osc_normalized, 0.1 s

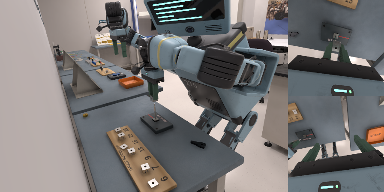R 438 -228 299, 0 -1 -100, 0 -100 1, 110. L 414 54 140, 0 -1 -100, 0 -100 1, 23. Base. Camera 760 687 439, -40 -84 -38, -88 46 -10

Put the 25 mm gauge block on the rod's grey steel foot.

[0.000, 0.000, 0.000, 0.000, 0.000, 0.000, -1.00, -0.002, 0.000, -0.028, 0.000, 0.000, 0.000, 1.00, 0.000, 0.000, 0.000]
